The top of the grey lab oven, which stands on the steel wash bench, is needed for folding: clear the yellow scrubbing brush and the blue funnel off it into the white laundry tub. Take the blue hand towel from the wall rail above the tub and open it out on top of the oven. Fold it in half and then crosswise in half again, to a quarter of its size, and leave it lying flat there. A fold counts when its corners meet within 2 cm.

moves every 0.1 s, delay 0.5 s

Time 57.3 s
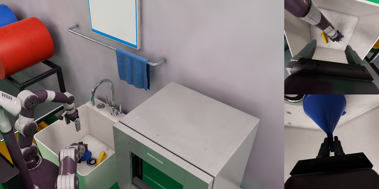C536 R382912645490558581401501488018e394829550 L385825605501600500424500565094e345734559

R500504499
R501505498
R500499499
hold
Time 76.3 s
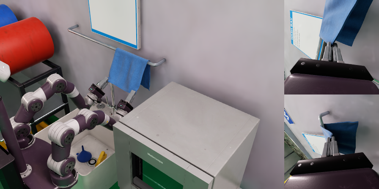C536 R487750600548444568532583546003e430735520 L444750636564444553543583535008e380724583

hold
hold
hold
hold
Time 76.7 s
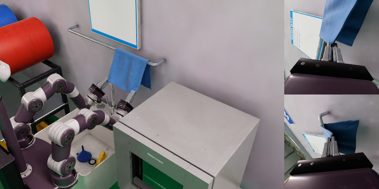C536 R487750600548444568533583546003e430735520 L444750636564444553543583536008e380724583

hold
hold
hold
hold
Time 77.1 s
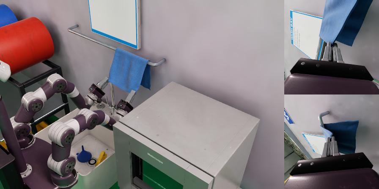C536 R487750600548444568532583546003e430735520 L444750636564444553543583536008e380724583

hold
hold
hold
hold
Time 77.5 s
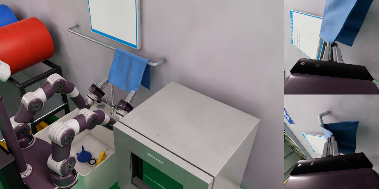C536 R487750600548444568532583546003e430735520 L444750636564444553543583536008e380724583

hold
hold
hold
hold
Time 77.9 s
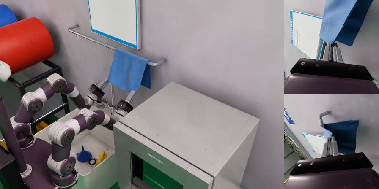C536 R487750600548444568532583546003e430735520 L444750636564444553543583536008e380724583

hold
hold
hold
hold
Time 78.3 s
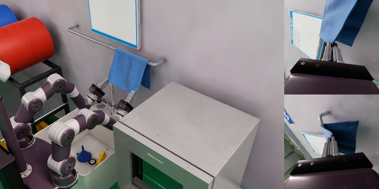C536 R487750600548444568532583546003e430735520 L444750636564444553543583536008e380724583

hold
hold
hold
hold
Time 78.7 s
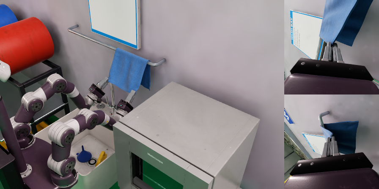C536 R487750600548444568532583546003e430735520 L444750636564444553543583536008e380724583

R499488498498500502500 L499488498499500501500
R499476497495500504500 L498476497497500504500
R497464495492500505500e494485490 L497464494495500506500e482462483
R497454494491500506500 L496455493494500507500
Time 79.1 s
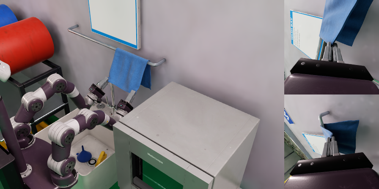C536 R487750600548444568532583546003e430735520 L444750636564444553543583536008e380724583

R498449494489500508500 L497450494493500508500
R498450495488500508500 L498451495493501509500
R499449496489501508500 L499449496492501509495
R501450496489501508500 L500450496492500510500
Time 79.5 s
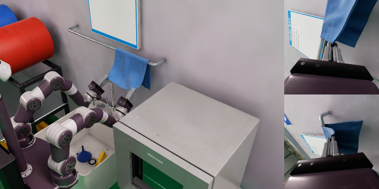C536 R487741600550450571529586541003e426727515 L444741635567450555539587532008e374714578

R502450496488500508500 L501450496492500511500
R502449496487501509500 L502449496491501511500
R503449495488501509500e494451491 L503449495490501511500e485493487
R504450496488501509500 L503450496490501512500e484497486
